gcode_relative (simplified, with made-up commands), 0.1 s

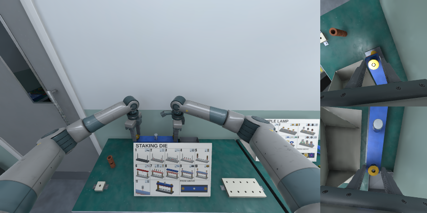R 654 -106 980, 1 -1 -100, 100 -8 1, 50. L 659 152 978, 0 0 -100, 96 -28 0, 50. Base. Camera 147 -1 1553, 84 -1 -55, -1 -100 0

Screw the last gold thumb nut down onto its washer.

T1 G91 G1 X0.0 Y0.0 Z0.0 A0.0 B0.1 C0.2 S45.4
